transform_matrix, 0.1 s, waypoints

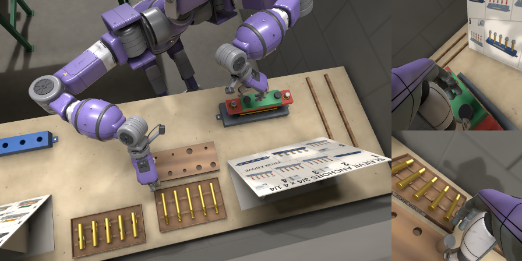R 504 -373 82, 0 0 -100, 94 -35 0, 41, tips 15 19 124, 24 75 125, 6 75 125, -10 40 66. L 473 59 166, 0 0 -100, -59 -81 0, 42, tips 16 -18 124, 24 -75 125, 6 -75 125, -10 -40 66. Base. Camera 657 -340 920, -23 21 -95, 56 82 4
right matrix: 0.346 0.938 0.000 0.504 0.938 -0.346 -0.003 -0.373 -0.003 0.002 -1.000 0.082; gripper: 0.041; thumb: 0.015 0.019 0.124; index: 0.024 0.075 0.125; middle: 0.006 0.075 0.125; ring: -0.010 0.040 0.066
left matrix: 0.810 -0.587 -0.001 0.473 -0.587 -0.810 -0.001 0.059 0.000 0.002 -1.000 0.166; gripper: 0.042; thumb: 0.016 -0.018 0.124; index: 0.024 -0.075 0.125; middle: 0.006 -0.075 0.125; ring: -0.010 -0.040 0.066
base: 0.000 0.000 0.000

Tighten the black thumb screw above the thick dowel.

right matrix: 0.346 0.938 -0.002 0.504 0.938 -0.346 -0.007 -0.372 -0.007 0.000 -1.000 0.081; gripper: 0.042; ring: -0.010 0.040 0.065
left matrix: 0.950 -0.313 -0.003 0.472 -0.313 -0.950 -0.002 0.058 -0.002 0.002 -1.000 0.159; gripper: 0.043; thumb: 0.015 -0.017 0.124; middle: 0.006 -0.075 0.126; ring: -0.010 -0.041 0.065
base: 0.000 0.001 0.001
